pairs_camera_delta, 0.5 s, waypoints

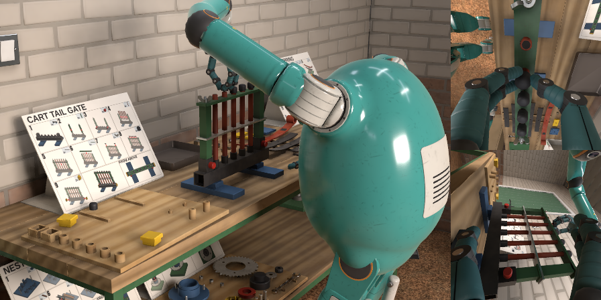R 235 -16 2076, -75 -3 -66, 28 -92 -28, 126, tips 0 -75 146, 12 74 147, -12 74 147. L -7 -194 1954, 5 96 27, -81 -12 57, 11, tips 0 13 145, 12 -12 146, -12 -18 146. Base. Camera 1523, -1 -96 -28

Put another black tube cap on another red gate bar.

R: position x=+0 y=+0 z=+0 thumb thumb_x=+0 thumb_y=+0 thumb_z=+0 index index_x=+0 index_y=+0 index_z=+0 middle middle_x=+0 middle_y=+0 middle_z=+0 | L: position x=-1 y=+3 z=+2 rotation rx=+0.0 ry=+0.2 rz=-0.5 grip=-11 thumb thumb_x=+0 thumb_y=-16 thumb_z=-7 index index_x=+0 index_y=+11 index_z=-4 middle middle_x=+0 middle_y=+18 middle_z=-7
